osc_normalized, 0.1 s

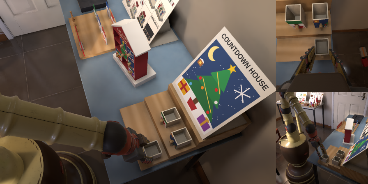R 573 -138 863, 37 0 -93, -1 -100 0, 51. Base. Camera 474 -325 1639, 18 48 -86, 94 -35 0

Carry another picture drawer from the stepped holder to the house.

[-0.001, 0.015, 0.014, 0.000, 0.000, 0.000, 0.38, 0.000, 0.000, 0.000]
